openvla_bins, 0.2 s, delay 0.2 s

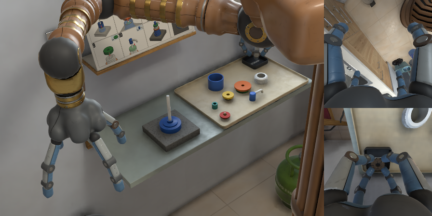R 427 -250 2013, 8 80 60, -98 -4 18, 36, tips 0 -28 178, 27 0 178, 0 28 177, -29 0 178. L -175 128 1032, 8 80 60, 68 -48 55, 195, tips 0 110 179, 110 0 179, 0 -110 179, -110 0 179. Camera 1107, -8 -80 -60

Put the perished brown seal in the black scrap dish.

128 137 135 128 128 128 28 128 128 128 128 128 128 128 128 128 128 128 128 128 128 128 128 128 128 255 128 128 128 128 128 128 128 128 128 128 128 128
